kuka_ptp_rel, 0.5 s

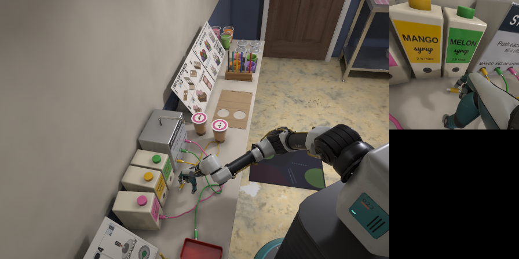R joints -13 44 92 13 -50 92, 405 -528 42, 34 23 -91, 38 -92 -9, 48, tips 15 5 123, 15 91 125, 7 44 75, -10 40 66, -22 39 60. Torso joints 423. Base. Camera 511 68 1099, -20 -65 -74, -91 40 -10

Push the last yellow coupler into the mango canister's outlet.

PTP_REL {A1 -1.29, A2 3.48, A3 -4.61, A4 5.03, A5 9.40, A6 -7.36}
GRIP(18.6)
SET_thumb({thumb_x 2.3, thumb_y 17.2, thumb_z -11.3})
SET_index({index_x 3.1, index_y -18.7, index_z -12.0})
